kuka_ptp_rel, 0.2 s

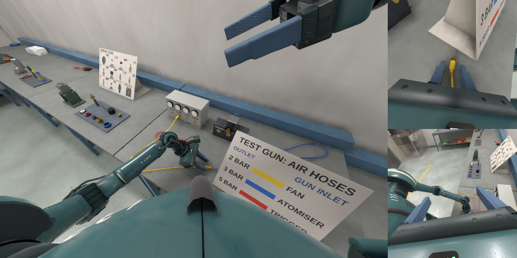R joints 93 53 -52 121 -57 60 -8, 345 -46 520, 11 88 -45, 99 -11 3, 110. L joints 26 18 -45 89 -107 71 -64, 397 -34 29, -13 -73 -67, -98 18 -1, 35. Torso joints 505. Base. Head 3 47. Camera 109 4 572, 68 3 -73, 5 -100 0

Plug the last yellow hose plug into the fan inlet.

L: PTP_REL {A1 -0.25, A2 -0.24, A3 -0.22, A4 -1.45, A5 0.14, A6 -0.73, A7 -1.36}
